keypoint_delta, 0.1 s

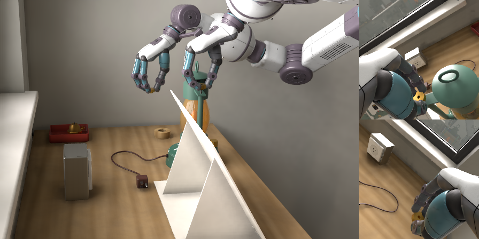R -79 395 1578, -4 100 -2, -90 -5 -44, 15, tips 21 39 153, 34 74 154, 9 75 153. L 73 325 1364, 0 100 0, 94 0 35, 15, tips 21 -40 153, 34 -75 154, 9 -76 154. Base. Camera 598, 1 30 95, 100 -3 0

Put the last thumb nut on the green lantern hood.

R500500500488499493514500506t502525492i497488496m500490496 L500501500486500496514500506t501477492i498511496m499513495 B500500500
